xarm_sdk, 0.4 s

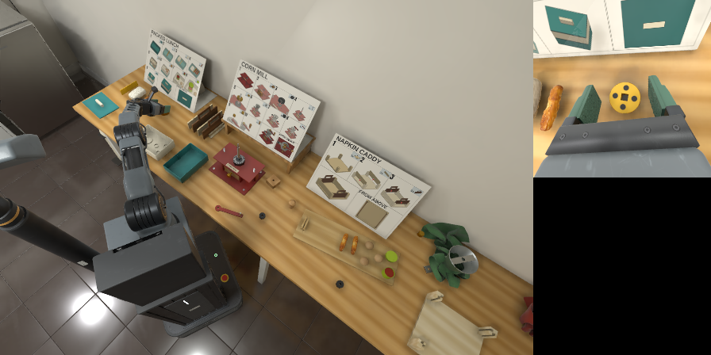R 766 -180 50, 48 -66 -58, -81 -58 0, 74. Base. Camera -450 -164 1121, 45 -27 -85, -43 -90 5
arm.set_servo_cartesian([765.6, -180.4, 50.1, -179.9, -54.9, -54.4])
arm.set_gripper_position(673)
base.move(0.0, 0.0, 0.0)

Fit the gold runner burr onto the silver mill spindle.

arm.set_servo_cartesian([766.2, -180.7, 26.0, -180.5, -55.2, -55.0])
base.move(0.1, 0.0, 0.0)
